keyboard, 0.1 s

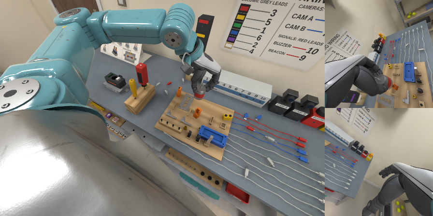R 547 166 -163, 0 100 0, 71 0 71, 96, tips 15 -12 123, 21 106 124, 4 106 125. L 139 306 325, 0 100 0, -97 0 -24, 28, tips 16 -24 124, 21 -67 125, 4 -68 125. Base. Head 45 52. Camera 570, 0 79 61, 100 0 0

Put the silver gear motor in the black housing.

L> a14 r5 w19 q2 x15
